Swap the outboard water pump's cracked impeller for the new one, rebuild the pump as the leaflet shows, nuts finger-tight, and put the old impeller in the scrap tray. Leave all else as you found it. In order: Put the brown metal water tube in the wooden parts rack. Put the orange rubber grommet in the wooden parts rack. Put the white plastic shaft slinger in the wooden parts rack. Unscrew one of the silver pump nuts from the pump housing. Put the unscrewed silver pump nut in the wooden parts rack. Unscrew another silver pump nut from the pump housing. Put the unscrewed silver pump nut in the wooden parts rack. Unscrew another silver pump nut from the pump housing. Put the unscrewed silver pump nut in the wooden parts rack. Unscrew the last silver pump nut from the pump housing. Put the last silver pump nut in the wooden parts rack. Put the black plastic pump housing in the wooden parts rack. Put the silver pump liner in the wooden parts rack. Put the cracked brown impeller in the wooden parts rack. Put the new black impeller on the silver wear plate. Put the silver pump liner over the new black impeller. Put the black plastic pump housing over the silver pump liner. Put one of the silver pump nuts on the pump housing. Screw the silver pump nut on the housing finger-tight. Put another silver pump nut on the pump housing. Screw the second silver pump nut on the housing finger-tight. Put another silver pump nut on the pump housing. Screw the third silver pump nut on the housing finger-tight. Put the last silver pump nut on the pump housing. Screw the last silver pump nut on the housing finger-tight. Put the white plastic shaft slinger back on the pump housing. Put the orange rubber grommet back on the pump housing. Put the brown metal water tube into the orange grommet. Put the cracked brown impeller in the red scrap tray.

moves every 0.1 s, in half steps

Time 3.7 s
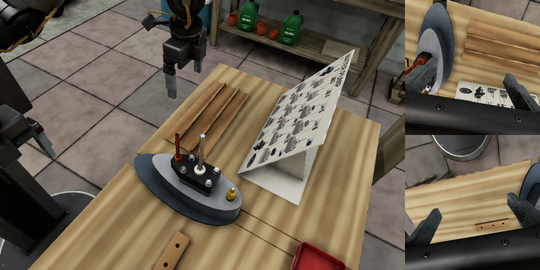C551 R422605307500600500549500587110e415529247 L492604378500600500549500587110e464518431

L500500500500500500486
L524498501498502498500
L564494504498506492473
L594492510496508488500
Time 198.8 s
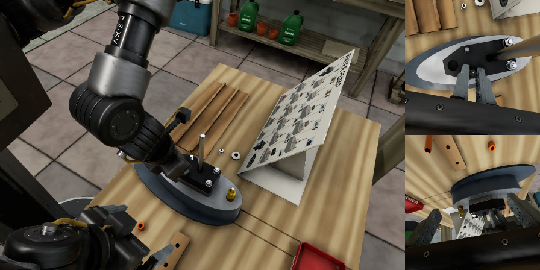C551 R478621292535581547420500559110e433558201 L494633333534590528563501423012e485528354

L500500500500460500500
L500500500498458500500
L500500500498458500500e496502489
L500500500500468498500
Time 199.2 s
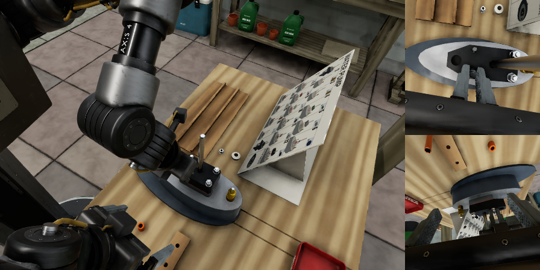C551 R478621292535581547420500559110e433558201 L494633334524590537583501445012e485529352

L500500498500484498500
hold
hold
L502500498498502500514
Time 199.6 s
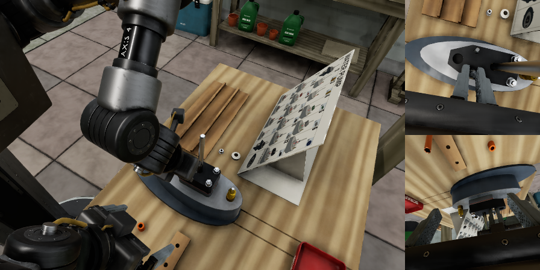C551 R478621292535581547420500559110e433558201 L493633334521590539587500451012e485529351

L502500498498502500510
hold
hold
L500500500500504500500
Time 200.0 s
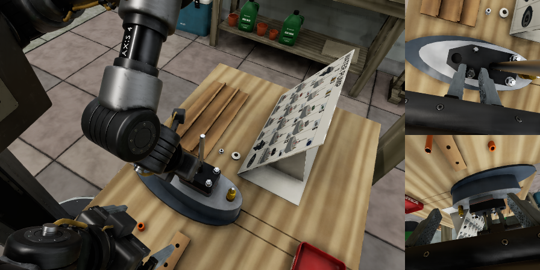C551 R478621292535581547420500559110e433558201 L494633333522590538587500451022e485529352

L498500500500516500500e494490497
L500500500500532500500
L502498500500542500500
L500498500500542500500
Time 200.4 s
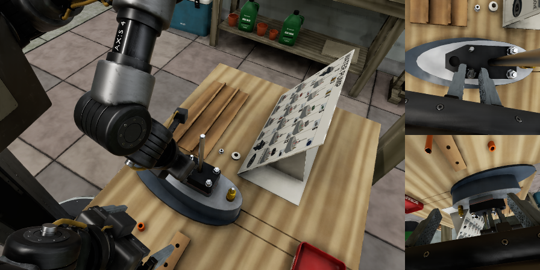C551 R478621292535581547420500559110e433558201 L494633333530590532574500433022e484527352

L500500500500542500500
L502500498500542500500
L502500498500542500500
L500498498500542500500
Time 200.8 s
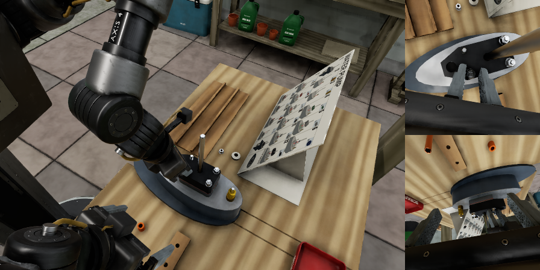C551 R478621292535581547420500559110e433558201 L494633333538590522551500414022e485526354

L498498500500542500500e500490516
L498498500500542500500
L498500500500542500500
L500500498500542500500
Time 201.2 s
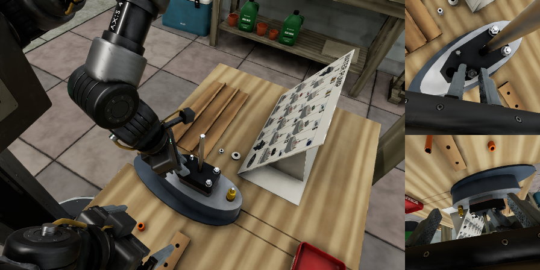C551 R478621292535581548420500559110e433558201 L494633333543590510523500403022e485524358

L500500498500542500500
L500500500500542500500
L500500500500542500500
L500500500500542500500e525522562
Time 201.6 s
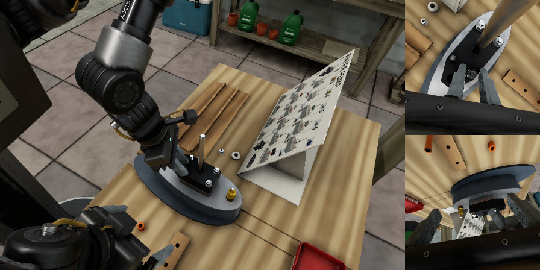C551 R478621292535581547420500559110e433558201 L494633333544590498494501400022e488525366

L500500500500542500500
L502502500498542500500
L502500498500542500500
L501500496500542500500
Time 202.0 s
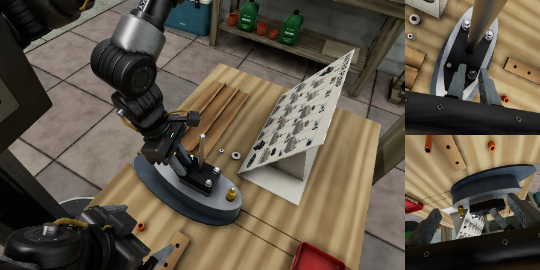C551 R478621292535581547420500559110e433558201 L494633332541590485465501406022e492530379

L499498496500542500500
L498500498498542500500
L498500500500542500500
L498500500500542500500
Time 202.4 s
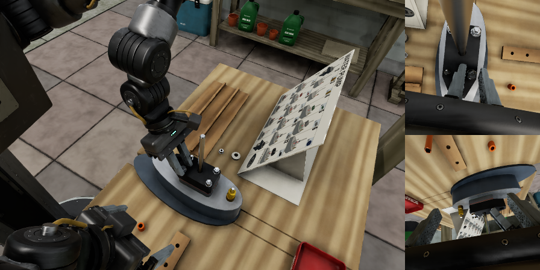C551 R478621292535581547420500559110e433558201 L494633332535590473439501421022e494535393

L498500498500544502500
L498500500500542502500
L500500500500542500500e495522562
L498502500498540500500
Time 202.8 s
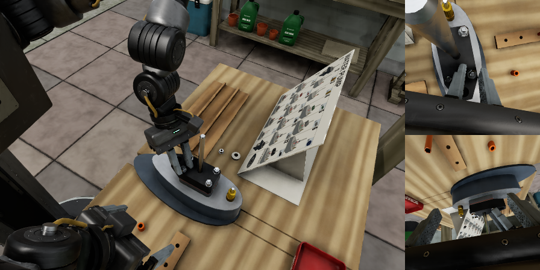C551 R478621292535581547420500559110e433558201 L494633332525590465418500442022e494540407

L498500500498526500500
hold
L500498498500502500500
hold
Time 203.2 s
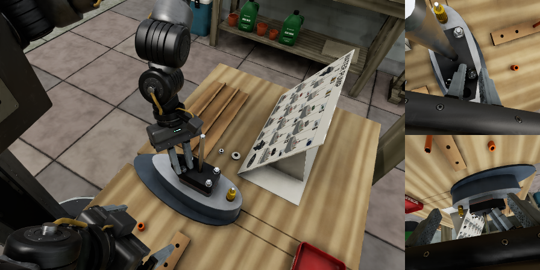C551 R478621292535581547420500559110e433558201 L494633332522590462414500449022e493542411

hold
L500500502500500500478
hold
hold
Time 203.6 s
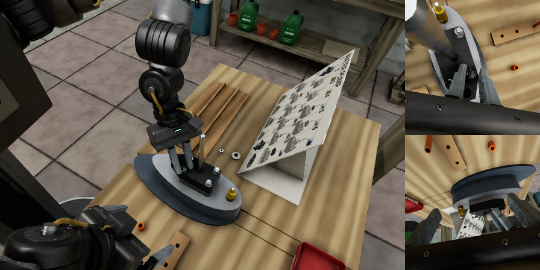C551 R478621292535581547420500559110e433558201 L494633332522590462414500449014e493542411

hold
hold
hold
L500500500500490500500
L500500500500474500500
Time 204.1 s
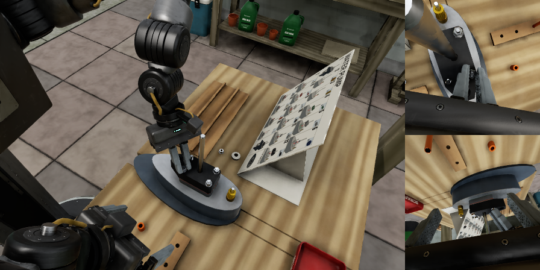C551 R478621292535581547420500559110e433558201 L493633332523590462415500448012e494542411

L502502500500462500500
L502502500502458500500
L502502500502458500500e505468430
L502502500500458500500
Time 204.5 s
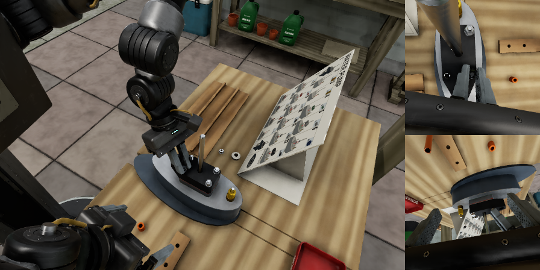C551 R478621292535581547420500559110e433558201 L494633332532590471433500426012e495537399

L502502500500458500500
L504502501500458500500
L504502501500458500500
L504500501500458500500
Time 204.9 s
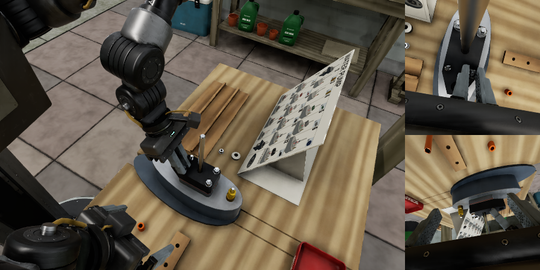C551 R478621292535581547420500559110e433558201 L494633332539590481457500410012e494532385

L504500501500458500500
L504500501500458500500e484478433
L504500501500458498500
L504502501500458498500
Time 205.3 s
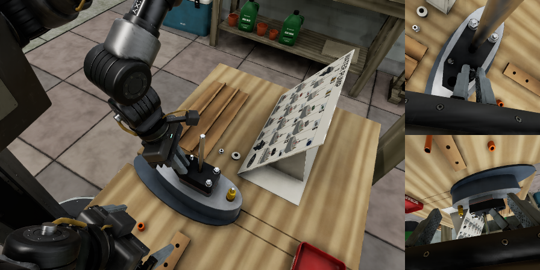C551 R478621292535581547420500559110e433558201 L494633333543590493486500401012e491528372

L502502500500458500500
L502502500500456500500
L502502500500458500500
L502500500500458500500
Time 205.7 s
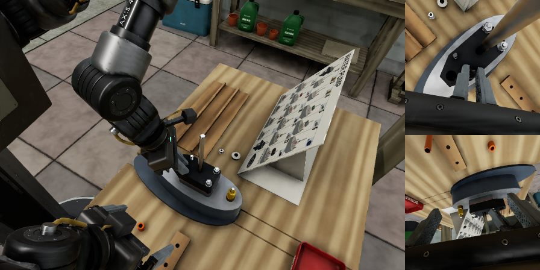C551 R478621292535581547420500559110e433558201 L494633333543590507516500401012e488527363

L502500502500458500500
L502500502500458500500
L500500502500458500500
L500500502500458500500
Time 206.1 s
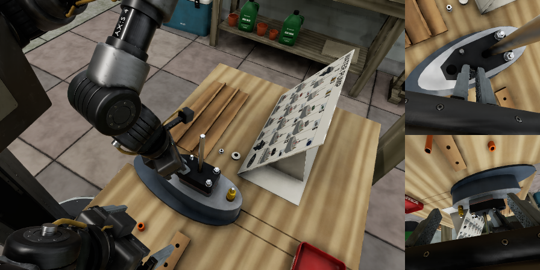C551 R478621292535581547420500559110e433558201 L494633333539590519544500410012e487528358

L500500502500458500500e493502479
L500500500500458500500
L500500500500458500500e484490473
L500500500500458500500
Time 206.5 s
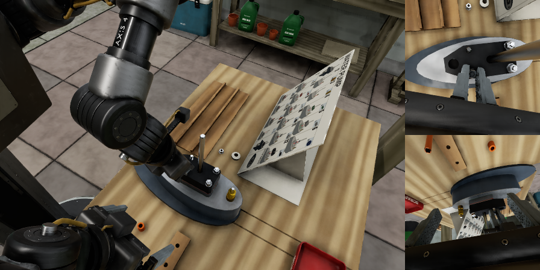C551 R478621292535581547420500559110e433558201 L494633334531590530569500427012e485528354

L500500500500458498500e491498482
L500500500500458498500
L500500500500468500500
L500500500500484500500
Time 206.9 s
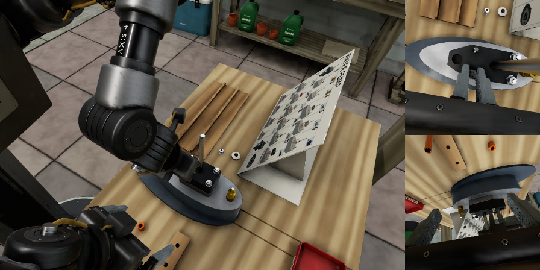C551 R478621292535581547420500559110e433558201 L493633334522590538586500449012e484528351

hold
hold
L502500500500500500515
L502500500500500500510
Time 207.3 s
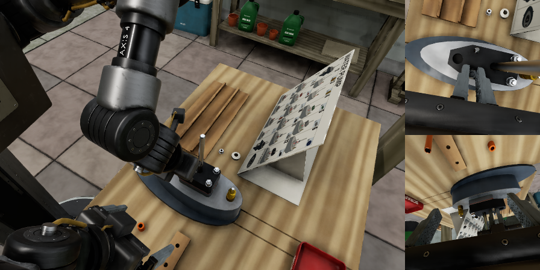C551 R478621292535581547420500559110e433558201 L494633334521590538587500451019e485529351

hold
hold
L498500500500502500500
L500500500500516500500
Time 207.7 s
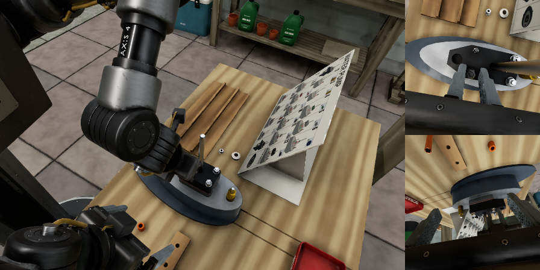C551 R478621292535581547420500559110e433558201 L494633334522590538586500449022e485529351

L502500498498532500500
L502500500498542500500
L500500500500544500500
L500500500500542500500e495486503
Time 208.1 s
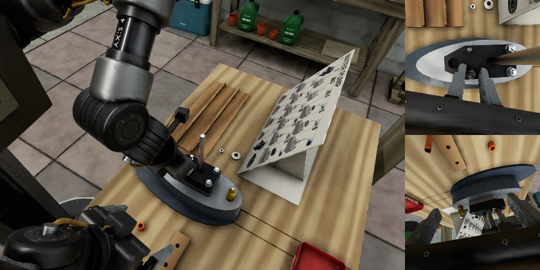C551 R478621292535581547420500559110e433558201 L494633334532590530569500427022e484527353

L500500498500542500500
L501500496500542500500
L500500498500542500500
L500498500500542500500
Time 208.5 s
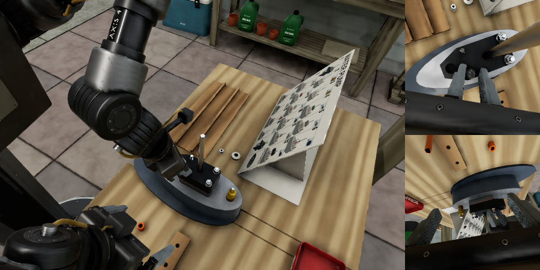C551 R478621292535581547420500559110e433558201 L494633333539590519544500410022e484525355

L500498500500542500500
L500500500500542500500
L500500500500542500500
L500500498500542500500
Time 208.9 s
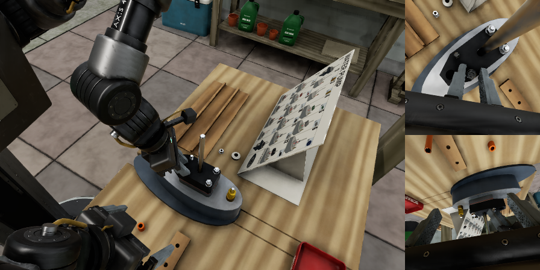C551 R478621292535581548420500559110e433558201 L494633333543590507515500401022e486524360

L500500498500542500500e516510543
L498500498500540500500e522522554
L498500498500540500500
L500500498498542500500
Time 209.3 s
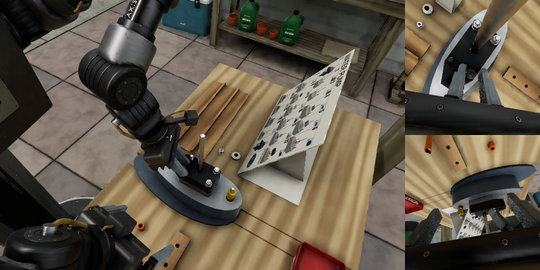C551 R478621292535581547420500559110e433558201 L494633332543590494486500401022e490528370

L500500498498542500500
L500500500500542500500
L500498498500542500500
L500498498500542500500
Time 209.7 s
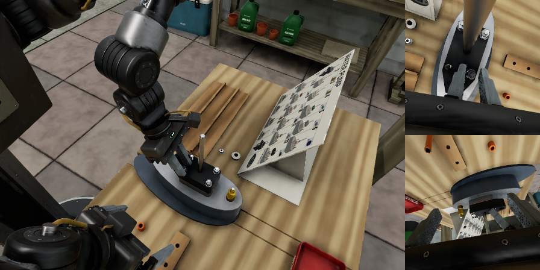C551 R478621292535581547420500559110e433558201 L494632332540590482458500409022e493531382

L500500498500542500500
L500500500500542500500e505522574
L498500500500542500500
L498500500500544500500
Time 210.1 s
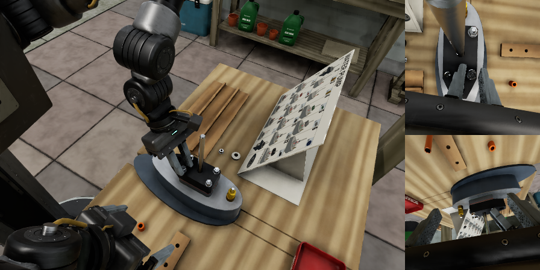C551 R478621292535581547420500559110e433558201 L494633332533590471433501426022e494535396

L498502498498544500500
L498500498498542502500
L498500500500540500500
L498500500500526500500
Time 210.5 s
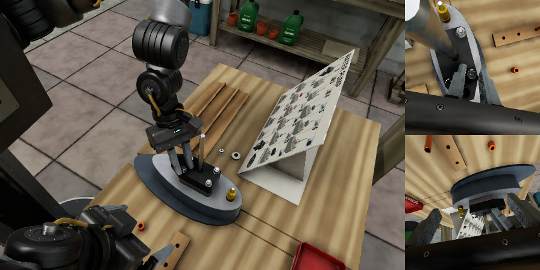C551 R478621292535581547420500559110e433558201 L494633332523590463415500448022e494541409

hold
hold
hold
hold
L498500500500500500478
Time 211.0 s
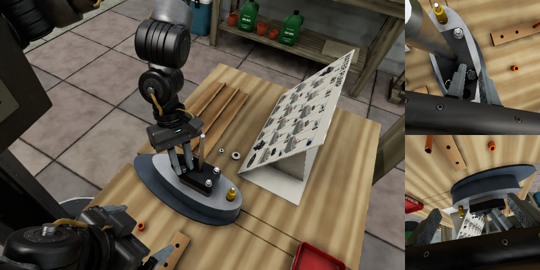C551 R478621292535581547420500559110e433558201 L494633331522590462414500449022e494542411

hold
hold
hold
hold
hold
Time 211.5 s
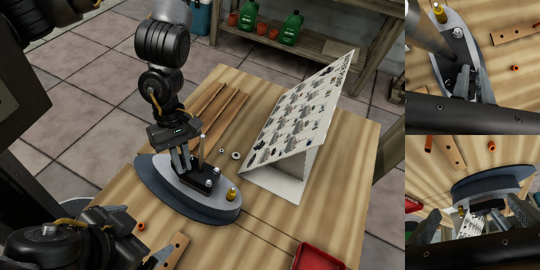C551 R478621292535581547420500559110e433558201 L494633331522590462414500449012e494542411

L500500500500492500500e502488488
L502500502500476500500
L502500502500462500500
L502500502500458500500
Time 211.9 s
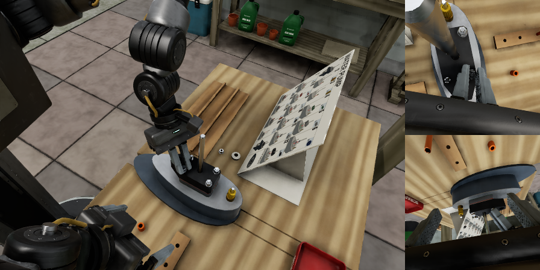C551 R478621292535581547420500559110e433558201 L494633332528590465422500437012e494539406

L500500502502458500500
L500500502502458500500
L500500502500458500500
L498500502500458500500e493470426
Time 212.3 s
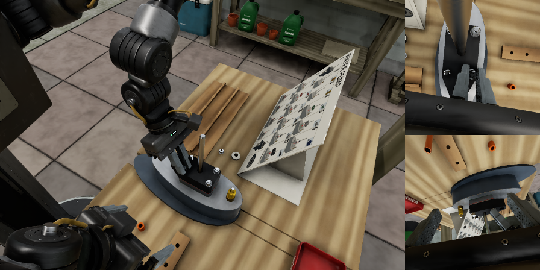C551 R478621292535581547420500559110e433558201 L494633332536590475444500417012e494535392

L498500502500458500500
L500500502500456500500
L500500502500456502500
L500500502500458500500
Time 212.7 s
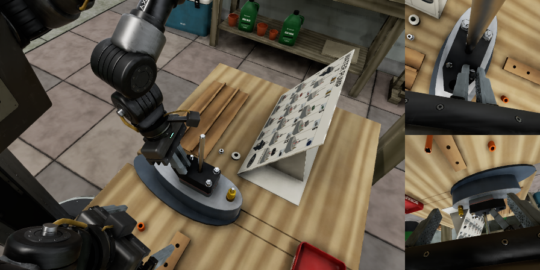C551 R478621292535581547420500559110e433558201 L494633332542590487471500404012e492530378

L500500502500458500500
L498500502500458500500
L498500502500458500500
L498500502500458500500e485490455
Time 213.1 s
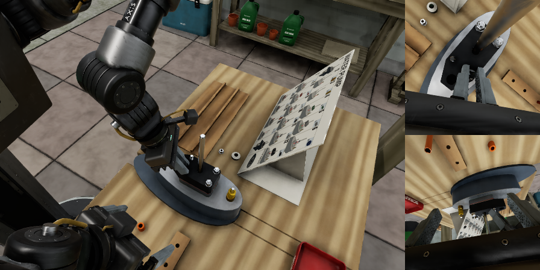C551 R478621292535581547420500559110e433558201 L494633333544590500501500400012e489528366

L498500502500458502500
L498500502500458502500
L498500502500458500500
L498500502500458500500
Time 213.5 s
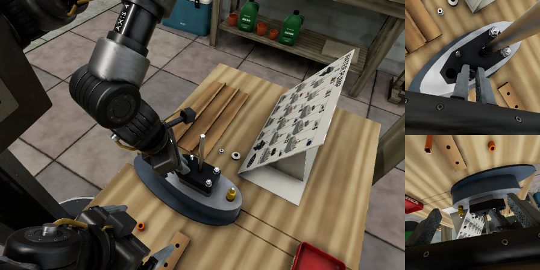C551 R478621292535581547420500559110e433558201 L494633333542590514531500405012e487527360

L498500500500460500500
L498500500500458500500
L500500500500458500500
L498500500500458500500e496502483
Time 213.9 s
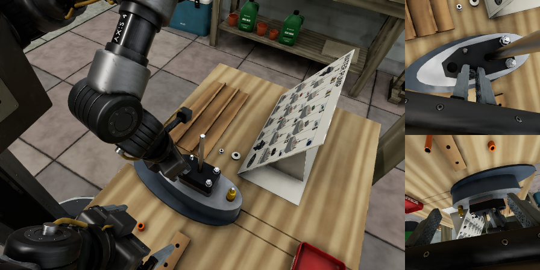C551 R478621292535581547420500559110e433558201 L494633334536590526557500418012e486528355

L498500498498460500500
L498500498498458500500e489492480
L498500498498458500500e485490479
L498500500500458500500
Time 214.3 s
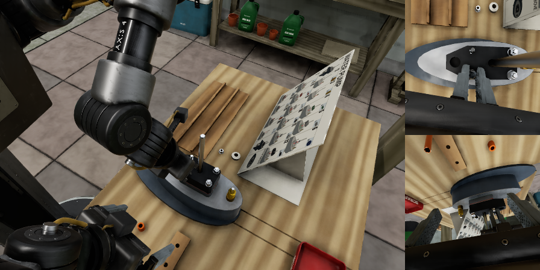C551 R478621292535581547420500559110e433558201 L494633334527590535579500438012e484527352

L498500500500468500500
L498500498498484500500
L498500498498496500500
hold
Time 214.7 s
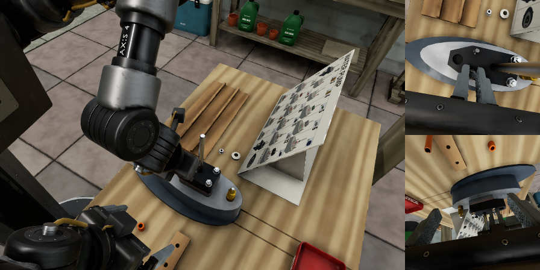C551 R478621292535581547420500559110e433558201 L494633334522590538587500451012e484528351

hold
L498500498500500500514
L498500498500500500510
hold
hold
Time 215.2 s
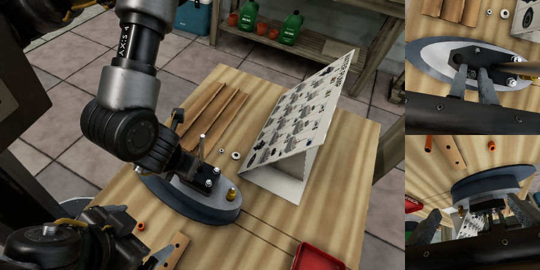C551 R478621292535581547420500559110e433558201 L493633334521590539587500451022e484528351

L500500500500504500500
L502500500500518500500
L504500501498532500500
L502500500498540500500
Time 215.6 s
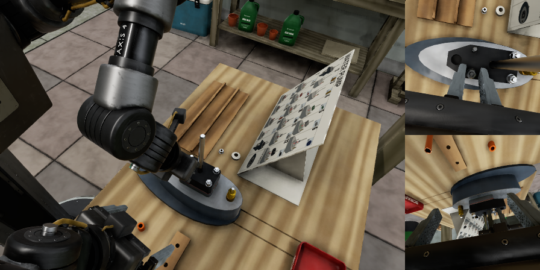C551 R478621292535581547420500559110e433558201 L494633334526590536581500442022e484528351

L500500500500544500500
L500500498500544500500e495486503
L503500496500542500500
L502498498500542500500
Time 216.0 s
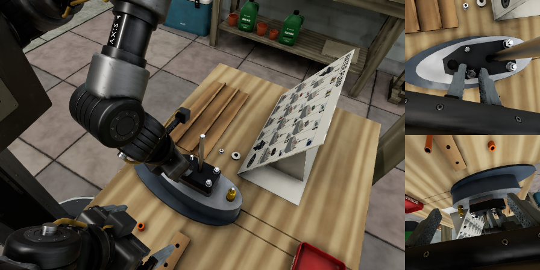C551 R478621292535581547420500559110e433558201 L494633333535590526560500420022e484525353

L502498500500542500500
L500498500500542500500
L500500500500542500500
L500500498500542500500
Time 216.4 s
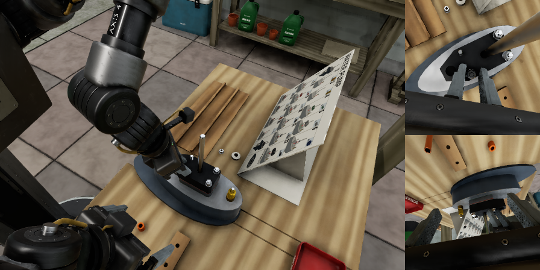C551 R478621292535581547420500559110e433558201 L494633333541590515534500406022e485524357

L500500498500542500500
L500500498500542500500
L500502500500542500500e523518548
L500500500500542500500
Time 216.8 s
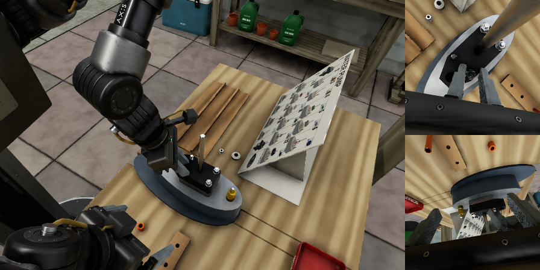C551 R478621292535581548420500559110e433558201 L494633333544590502504500400022e488525364

L500500500500540500500
L500498498500542500500
L498500498500542500500
L498500498498542500500
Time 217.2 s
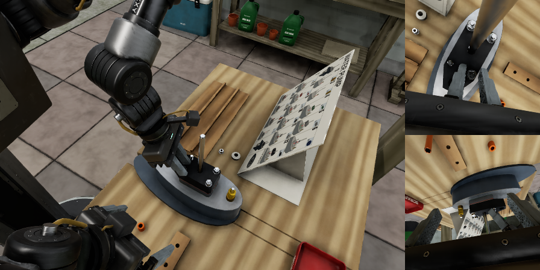C551 R478621292535581547420500559110e433558201 L494633332543590490475501403022e491528375

L498500500498542500500
L500500500500542500500
L498500500500542500500
L496500497500542500500
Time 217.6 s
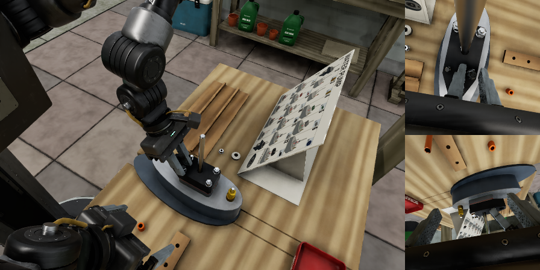C551 R478621292535581547420500559110e433558201 L494633332538590477448500415022e494533389

L496498497500542500500
L498498498500544500500
L498500498500544502500
L500500498500542502500e494524564
